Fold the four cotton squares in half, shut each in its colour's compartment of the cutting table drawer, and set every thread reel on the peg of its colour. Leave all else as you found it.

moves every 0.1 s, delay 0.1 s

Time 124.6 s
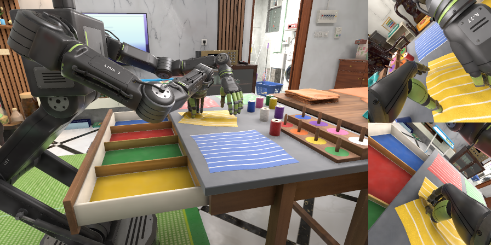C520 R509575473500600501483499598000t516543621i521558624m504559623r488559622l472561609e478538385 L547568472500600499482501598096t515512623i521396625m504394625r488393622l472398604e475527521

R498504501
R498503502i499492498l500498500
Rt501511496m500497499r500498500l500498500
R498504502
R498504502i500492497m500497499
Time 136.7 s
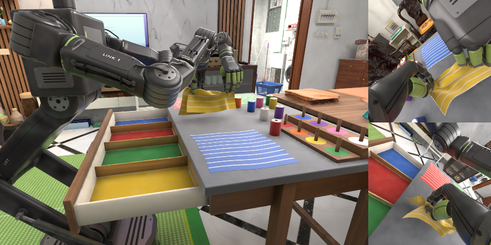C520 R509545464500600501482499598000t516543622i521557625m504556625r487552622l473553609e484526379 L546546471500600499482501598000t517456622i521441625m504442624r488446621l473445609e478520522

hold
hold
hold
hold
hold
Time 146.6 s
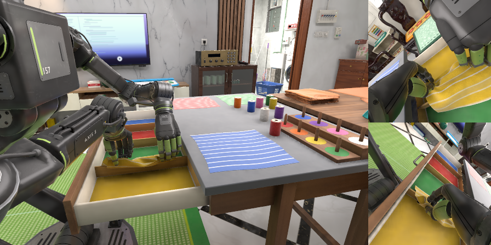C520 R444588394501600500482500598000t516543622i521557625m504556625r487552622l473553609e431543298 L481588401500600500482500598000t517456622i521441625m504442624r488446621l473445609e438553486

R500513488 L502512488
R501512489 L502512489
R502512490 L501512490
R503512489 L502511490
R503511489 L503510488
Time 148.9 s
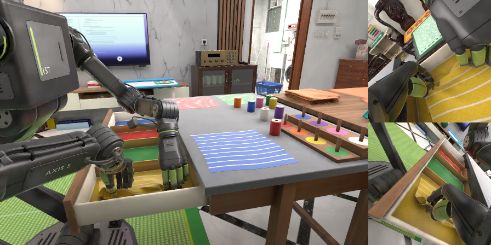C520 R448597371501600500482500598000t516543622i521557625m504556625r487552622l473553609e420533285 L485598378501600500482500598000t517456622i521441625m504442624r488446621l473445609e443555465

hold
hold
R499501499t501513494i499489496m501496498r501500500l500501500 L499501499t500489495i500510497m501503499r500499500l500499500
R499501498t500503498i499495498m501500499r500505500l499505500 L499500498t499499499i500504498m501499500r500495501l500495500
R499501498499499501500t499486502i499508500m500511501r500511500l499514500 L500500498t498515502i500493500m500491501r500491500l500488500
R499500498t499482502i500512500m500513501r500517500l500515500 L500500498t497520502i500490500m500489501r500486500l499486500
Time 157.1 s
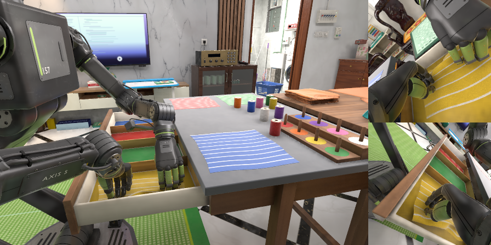C520 R447600370500600500482500598005t515537624i521557625m504557625r487558622l473560609e418533284 L482600381500600500482500598006t515464625i521443626m504443625r488442622l472440609e440557469

R497489507501500500500 L498490506
R495488511 L496489509501500500500
R494492515501500500500 L496492512
R495497518502500500500 L497496514501500500500
R495500519503500501500 L497499514502500500500
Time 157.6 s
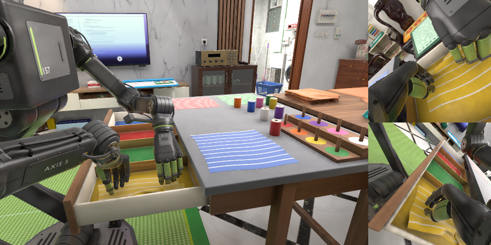C520 R445595375500600502482498598006t515536624i521557625m504557625r487558622l473560609e420535286 L481595386500600502482499598006t515463625i521443626m504443625r488442622l472440609e440556473

R496501519 L498501513502500500500
R496501519502500500500 L498502513502500501500
R496501520502499500500 L497503515
R496505519502500500500 L497505514501500500500
R497509517 L497508513501500500500
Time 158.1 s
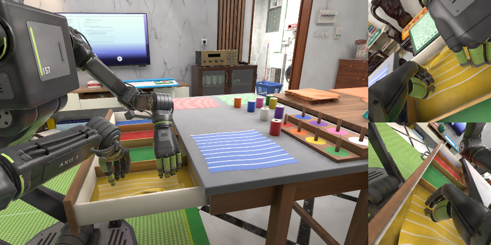C520 R443595386499600506482494598006t515536624i521557625m504557625r487558622l473560609e423541292 L480596393500600505482495598006t515463625i521443626m504443625r488442622l472440609e439556479

R497510512501500500500 L498509510
R498509508 L499508506
L499508503
R499505501
L499503500
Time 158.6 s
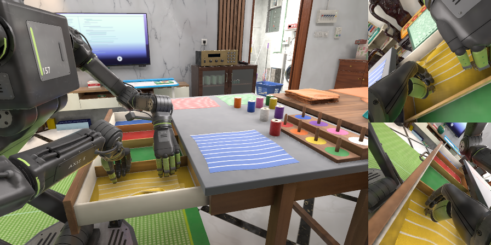C520 R442598390499600507482493598006t515536624i521557625m504557625r487558622l473560609e424544295 L479598397500600506482494598006t515463625i521443626m504443625r488442622l472440609e437557481

hold
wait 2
R500504501 L499504500
R500505500 L499505500
hold
hold
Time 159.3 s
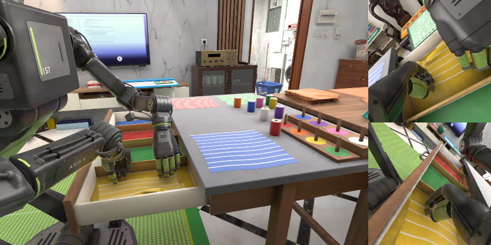C520 R442599390499600507482493598006t515536624i521557625m504557625r487558622l473560609e424545295 L479599397500600506482494598006t515463625i521443626m504443625r488442622l472440609e437557481

hold
R499504501 L500504501
hold
R499504501
L499505500
R499505501
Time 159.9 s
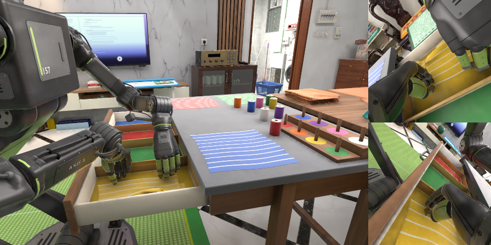C520 R442599390499600507482493598006t515536624i521557625m504557625r487558622l473560609e423545295 L479599397500600506482494598006t515463625i521443626m504443625r488442622l472440609e437557481

L499505501
R500505500
L500505501
R500504500 L500505499
R500505498 L500504497
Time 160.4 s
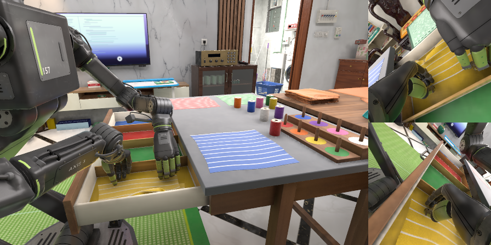C520 R442600390499600507482493598006t515536624i521557625m504557625r487558622l473560609e423545295 L479600397500600506482494598005t515463625i521444625m504443625r488442622l472440609e437557481

R500505496 L501504496i500499500
R501505496 L501505495
R501505496 L501505495
R501504495t500498501 L501504495i500497501
R501504495 L501504495
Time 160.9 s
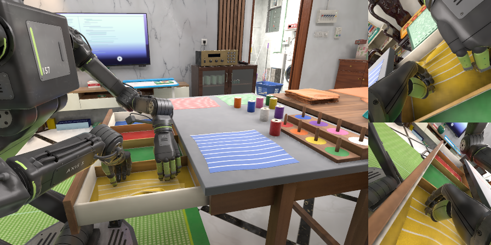C520 R443600388499600507482493598004t515538623i521557625m504557625r487558622l473560609e423544293 L480600394500600505482495598004t515463625i521445625m504443625r488442622l472440609e438557478

R502505495t500497501 L501504496i500496501
R502505496t500496501 L501505496m500499501
R501505496t500495502 L501505495
R501505495t500494502 L501504495m499498501
R501505494 L501504495i500496502
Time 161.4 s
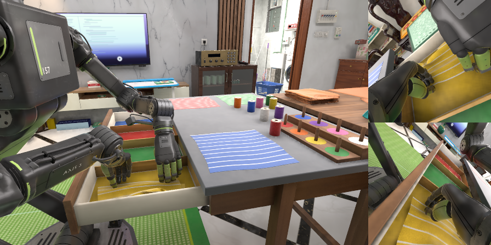C520 R443600386499600507482493598004t515539624i521557625m504557625r487558622l473560609e422542292 L481600391500600505482495598005t515463625i521443625m504444625r488442622l472440609e439557475

R502505495 L501505495
R502505495t500493501 L502505496i501496501
R502505495 L502505496m500498500
R501505495t499494501 L501505495i501495501
R501505496 L501504496
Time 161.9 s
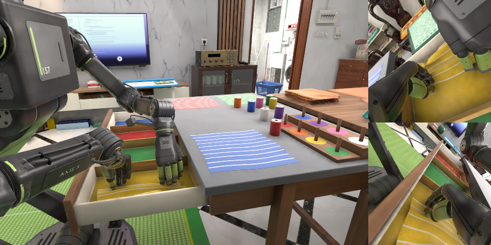C520 R444600383499600507482493598007t515536624i521557625m504557625r487558622l473560609e421541290 L481600388500600505482495598006t515463625i521443625m503442625r488442622l472440609e440557473

Lm501499501
Li500496501m501500500
Lm500501500
Lm500501500
hold
Li500497501
R500503500499500500500t500496502 L499503501
R500499500498500500500 L499499501499500500500i500498501
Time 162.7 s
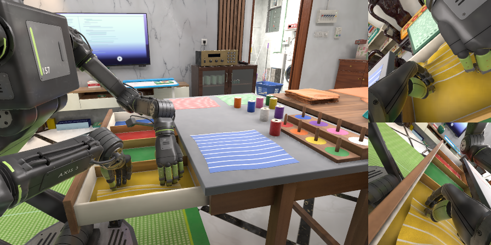C520 R444600383499600507482493598008t515534625i521557625m504557625r487558622l473560609e421540290 L482600388500600506482494598007t515463625i521441626m504442626r488442622l472440609e440557472

R499493502498500500500 L499493501498500500500
R499486503497500499500t500502499 L499486503497500499500i500502500
R499482503496500499500t500502498i500502500m500502500r500502500l500502500 L499482504497500499500t500503500i500501499m500498500r500498500l500498500
R500479503496500499500 L499479503
R500480502t500496499i500506500m500506500r500506500l500506500 L499479502498500500500t500506500i500496499m500494500r500494500l500494500
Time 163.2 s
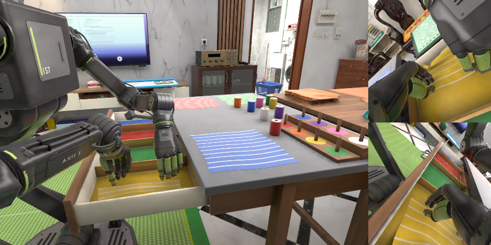C520 R444592383500600501482499598010t515534624i521558625m504559625r487559622l473561609e424539291 L481592388501600501482499598009t515465625i521441626m504441626r488441622l472439609e441556475

R501481501t500496500 L499480502
R501481501t500492500i500508500m500508500r500508500l500508500 L500481502t500508500i500492500m500492500r500492500l500492500
R500483501i500506500 L501483503r500494500
R500484501t500491500i500509500m500509500r500508500l500509500 L501482503t500509500i500491500m500492500r500491500l500491500
R500484501l500506500 L501482503m500494500
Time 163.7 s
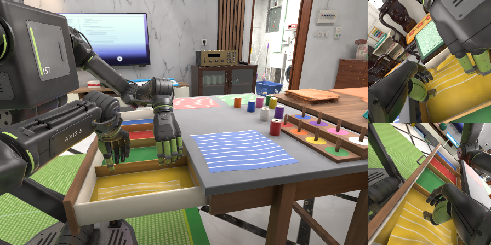C520 R445580383500600500482500598028t515525624i521568625m504568625r487569622l473571609e427535290 L482580389501600500482500598028t515474625i521432625m504432626r488431622l472429609e444552476

R500483502t500491500i500509500m500509500r500509500l500509500 L500481503t500508500i500492500m500492500r500492500l500492500
R501482503499500500500 L501479501t500507500i500494500m500494500r500494500l500494500
R501486502t500493500i500506500m500506500r500507500l500506500 L500485501t500507500i500493500m500493500r500493500l500494500
R500487501 L500487502r500496500
R500494500 L499494502
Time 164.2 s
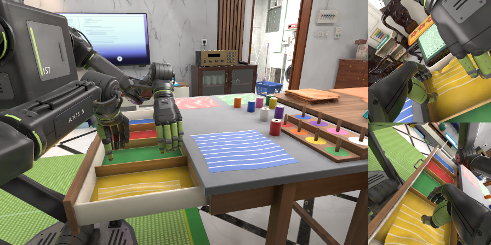C520 R445571384500600499482501598048t515515624i521578625m504578625r487579622l472581609e431533290 L482570390500600500482500598048t515485625i521421625m504421626r488421622l472419609e448549476

R500496500i500501500
hold
hold
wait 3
R499500501 L499499501
R499499501 L499498501
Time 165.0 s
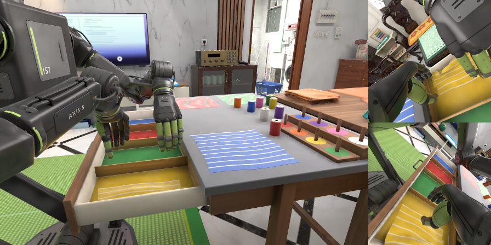C520 R446570384500600499482501598050t515514624i521579625m504579625r487580622l472581609e431532290 L482569390500600500482500598050t515485625i521421625m504420626r488420622l472419609e448548477

hold
hold
R499505501499500500500t500503500i500498500m500498500r500497500l500499500 L499505500498500500500t500498500i500502500m500503500r500503500l500501500
R498511500498500500500t500504500m500499500r500494500l500494500 L499511499496500499500t501495500m500501500r500506500l500505500
R496516500496500499500t501511499i500495500m500498500 L499517498494500499500t501488498i500505499m500503499
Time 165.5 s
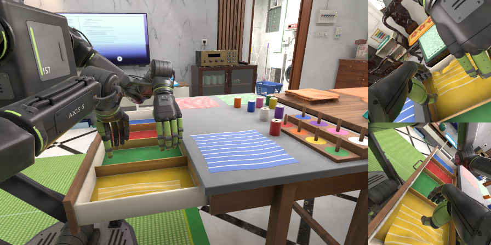C520 R446570384500600499482501598048t515515624i521578625m504578625r487579622l472581609e431533291 L482570390500600498482502598048t515485624i521421625m504422626r488422622l472419609e447549477

R495519500495500499500t500510500i500490500m500490500r500491500l500492500 L499521496493500499500t500490500i500510500m500510500r500509500l500508500
R495521500495500499500t500510500i500488500m500488500r500494500l500491500 L499523496492500498500t500491500i500511500m500512500r500505500l500510500
R495521500495500499500t500509500i500488500m500488500r500490500l500491500 L499523497492500498500t500494501i500510501m500512500r500510500l500511500
R496522501495499498500t500504500i500495500m500495500r500494500 L499523498492500498500t500494500i500508500m500508500r500505500
R497524501496499498500t500505499i500497499m500499500r500493500l500495500 L499523498492500498500t500495499i500502499m500502499r500507500l500505500
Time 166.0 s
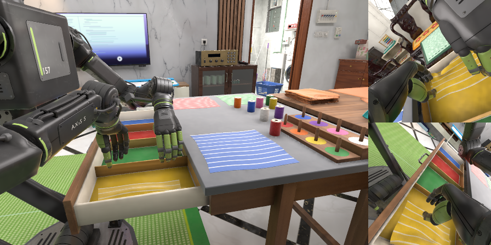C520 R444581383501599489482511598021t515529624i521564625m504565625r487567622l472568610e431538294 L482581387503599485482516597022t515472624i521434626m504434625r488433622l472433610e438557480

R498523499497500499500t500502500i500496500m500496500r500495500l500495500 L499523499494500499500t500497500i500505500m500504500r500505500l500505500
R498525498497500500500t500502500m500495500r500494500l500494500 L499526500496500499500t500497500i500504500m500505500r500506500l500505500
R499525498t500502501 L499526499i500503500m500504500
R500525499t500503500i500496500m500495500 L500525499499500500500t500496500i500504500m500504500
R500521498t500504500 L501521498t500496499i500503500m500501500r500501500
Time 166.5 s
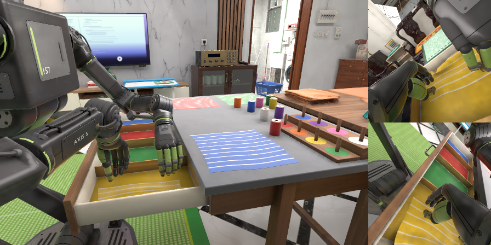C520 R443593382502599484481516597013t515532624i521560625m504560625r487559622l472560610e429541295 L482593386505597477483524596011t515467624i521440625m504441625r488441622l472440610e432561480

R500515498t500504499m500499500 L500516498t501489496i499507498m500503499
R499510499t501512497i500494498m500497499 L499509499t500497499i500502499m500501499
Rt500502499i500498499m500499499 Lt500492498i500504499m500503499
Rt500507498i500495499m500497499 Lt499504502i500498501m500500501
Rt499495502i500503501m500501501 Lt500496499i500503500m500502500
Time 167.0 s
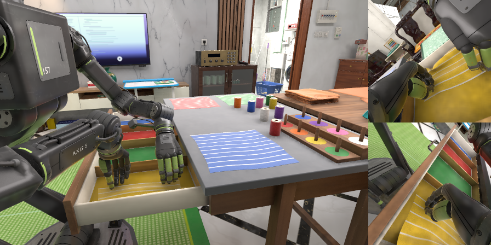C520 R443598381502599485481516597000t516540623i521554624m504556624r487558622l472560609e427542295 L482597385504597476483524595000t516458622i521445624m504444624r488442622l472440610e432561479

Lt499506502i500497501m500499501
Li500498501
R500504501 L500505501
Lt500502501
R500504500 L499505500
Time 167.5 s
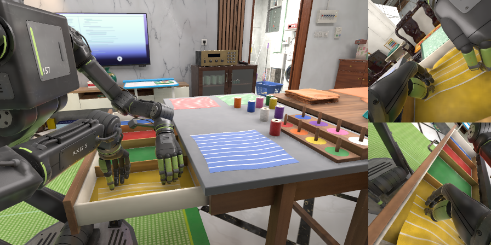C520 R443598381502599485481515597006t515537624i521557625m504557626r487558622l472560609e427542295 L483598386505597476483524595006t515463624i521443626m504443625r488442622l472440610e432561479

hold
hold
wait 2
R499504501
R499505501 L500504500
R500505500
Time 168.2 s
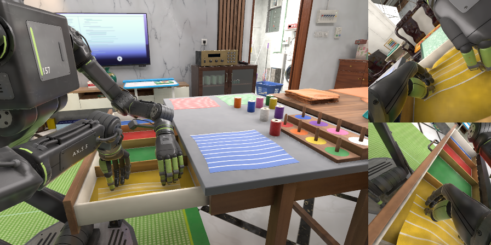C520 R443598381502599485481515597006t515536624i521557625m504557626r487558622l472560609e427542295 L483598385505597476483524595006t515464625i521443626m504443625r488442622l472440610e432561478

R500504500 L500504500
R500504500 L499505500
L499505500
R499505501
R499505500 L500504500
